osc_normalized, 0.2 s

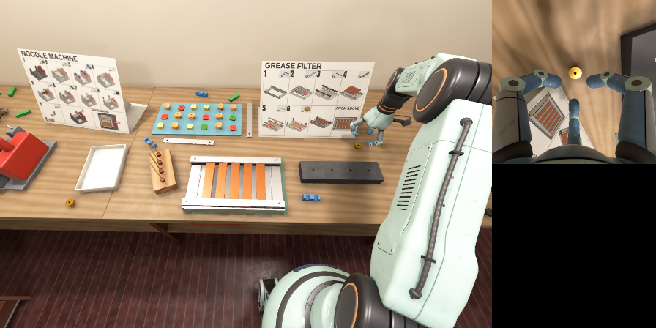R 572 -266 60, 0 0 -100, -64 77 0, 42, tips 0 -29 133, 25 14 133, -25 14 133. Base. Head 0 57. Camera 37 210 696, 54 0 -84, 0 -100 0

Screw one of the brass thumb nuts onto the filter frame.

[-0.007, 0.012, -0.158, 0.014, 0.001, 0.001, 0.41, 0.000, 0.000, 0.000, 0.000, 0.000, 0.000, 0.000, 0.000, 0.000, 0.000, 0.000, 0.000, 0.000, 0.000]
